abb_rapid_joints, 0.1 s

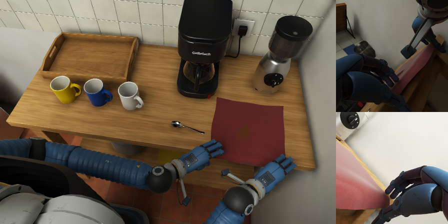R joints -24 3 40 125 -14 -30 31, 377 -704 844, 47 -51 -72, 49 -53 69, 54, tips 15 6 144, 23 76 142, 6 76 142, -10 77 137. L joints 32 -4 -90 98 -37 -52 69, 378 -480 845, 46 -52 -72, -48 54 -69, 54, tips 15 -7 144, 23 -76 142, 6 -76 142, -10 -77 137. Torso joints 473. Camera 29 -385 1667, 53 11 -84, 17 -99 -2
T_ROB_R: MoveAbsJ [-24.1,2.6,40.3,124.7,-13.8,-29.8,30.7], vmax, fine, tool0;
T_ROB_R: g_MoveTo 54.3;
T_ROB_R: Set_thumb [14.8,6.4,143.9];
T_ROB_R: Set_index [22.9,75.8,142.2];
T_ROB_R: Set_middle [5.9,75.6,142.3];
T_ROB_R: Set_ring [-10.3,76.8,137.4];
T_ROB_L: MoveAbsJ [31.8,-4.5,-90.2,98.2,-37.1,-52.4,69.1], vmax, fine, tool0;
T_ROB_L: g_MoveTo 54.2;
T_ROB_L: Set_thumb [15.0,-6.7,143.7];
T_ROB_L: Set_index [22.9,-76.1,142.2];
T_ROB_L: Set_middle [5.8,-75.6,141.9];
T_ROB_L: Set_ring [-10.3,-76.8,137.4];
Set_torso [473.1];

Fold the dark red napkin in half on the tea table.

T_ROB_R: MoveAbsJ [-22.4,4.0,40.0,123.2,-13.8,-30.6,30.5], vmax, fine, tool0;
T_ROB_R: g_MoveTo 54.0;
T_ROB_R: Set_thumb [14.7,7.1,143.1];
T_ROB_R: Set_index [22.9,76.0,142.3];
T_ROB_R: Set_ring [-10.4,76.7,137.4];
T_ROB_L: MoveAbsJ [32.5,-5.2,-89.6,96.2,-37.4,-50.9,69.9], vmax, fine, tool0;
T_ROB_L: g_MoveTo 53.9;
T_ROB_L: Set_thumb [15.1,-6.7,143.7];
T_ROB_L: Set_index [22.9,-75.7,142.7];
T_ROB_L: Set_middle [5.8,-75.5,142.6];
T_ROB_L: Set_ring [-10.4,-76.7,137.4];
